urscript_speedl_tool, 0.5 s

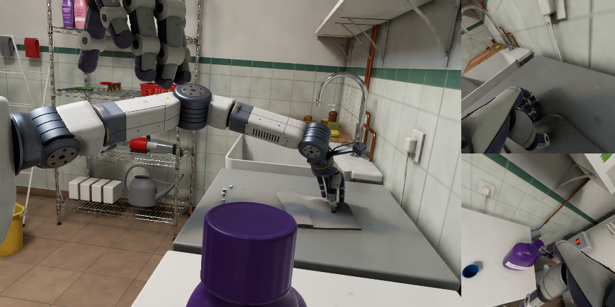R -86 8 315, 0 100 0, 77 0 -63, 96, tips 15 -12 123, 21 106 124, 4 106 125, -13 107 122, -28 104 102. L 317 359 958, 19 98 -7, -46 2 -89, 42, tips 16 -11 125, 21 -84 126, 4 -52 124, -12 -80 122, -28 -83 109. Base. Camera 1228, 2 24 97, 100 -7 0

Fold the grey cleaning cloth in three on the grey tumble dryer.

speedl(in_tool([0.000, 0.000, 0.000, 0.00, 0.00, 0.00]), a=5) # right
rq_move(0) # right
set_thumb([0.000, 0.000, 0.000]) # right
set_index([0.000, 0.000, 0.000]) # right
set_middle([0.000, 0.000, 0.000]) # right
set_ring([0.000, 0.000, 0.000]) # right
set_little([0.000, 0.000, 0.000]) # right
speedl(in_tool([0.002, -0.002, 0.002, -0.09, -0.21, 0.00]), a=5) # left
rq_move(144) # left
set_thumb([0.000, 0.000, 0.000]) # left
set_index([0.000, 0.000, 0.000]) # left
set_middle([0.000, 0.000, 0.000]) # left
set_ring([0.000, 0.000, 0.000]) # left
set_little([0.000, 0.000, 0.000]) # left
set_base([0.000, 0.000, 0.000])
